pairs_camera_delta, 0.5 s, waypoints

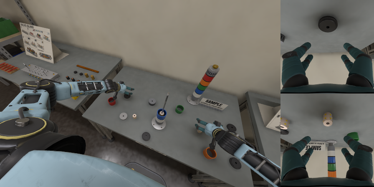R 398 187 639, 17 -5 98, -97 -19 15, 81, tips 18 -48 131, 19 49 131, -19 48 131, -19 -48 131. L -103 -37 832, 38 2 92, -83 -44 35, 80, tips 18 48 131, 19 -48 131, -19 -48 131, -19 47 131. Base. Camera 708, 0 -63 -78

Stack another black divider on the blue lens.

R: position x=+0 y=+0 z=+0 grip=-1 thumb thumb_x=+1 thumb_y=+0 thumb_z=+0 index index_x=+0 index_y=+0 index_z=+0 middle middle_x=+0 middle_y=+0 middle_z=+0 ring ring_x=+0 ring_y=+0 ring_z=+0 | L: position x=-1 y=+8 z=+8 grip=-12 thumb thumb_x=+1 thumb_y=-6 thumb_z=+0 index index_x=+0 index_y=+5 index_z=+0 middle middle_x=+0 middle_y=+5 middle_z=+0 ring ring_x=+0 ring_y=-5 ring_z=+0 | base forward=+0 left=+0 turn_left=+0.0
